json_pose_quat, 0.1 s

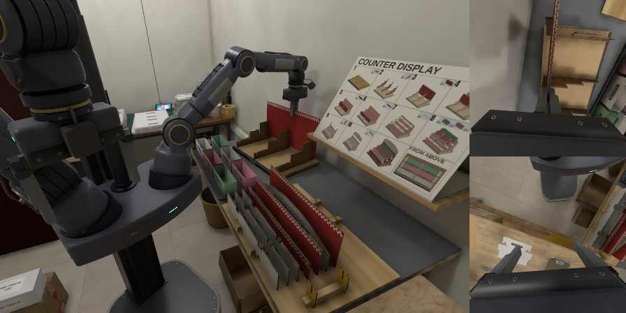R 407 -179 378, 0 0 -100, 0 100 0, 110. L 224 750 214, 0 0 -100, -30 -95 0, 3. Base. Camera 759 -250 585, -60 64 -47, 75 67 -4
{"right": {"position": [0.407, -0.179, 0.378], "rotation": [0.001, -0.001, -1.000, 0.000], "gripper": 0.110}, "left": {"position": [0.224, 0.750, 0.214], "rotation": [0.002, -0.989, 0.151, 0.001], "gripper": 0.003}, "base": [0.000, 0.000, 0.000]}

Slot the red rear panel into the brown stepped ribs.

{"left": {"position": [0.225, 0.750, 0.198], "rotation": [0.002, -0.988, 0.151, 0.001], "gripper": 0.000}}
